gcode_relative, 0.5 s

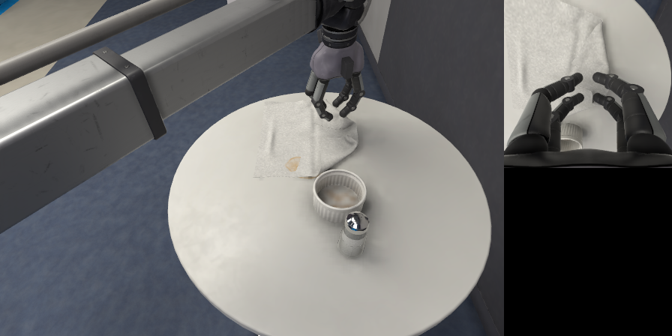R 746 695 61, 2 1 -100, 97 24 2, 13, tips 18 -15 146, 18 15 147, -18 15 146, -18 -15 147. Camera 629 147 492, -9 67 -74, 99 2 -10

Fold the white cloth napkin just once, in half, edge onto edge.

G91 G1 X-30.7 Y15.6 Z0.1 A-0.2 B-0.8 C11.9 S0.0
M100 (thumb) 0.0 8.6 0.4
M100 (index) 0.0 -7.9 0.3
M100 (middle) 0.0 -8.3 0.3
M100 (ring) 0.0 6.7 0.1
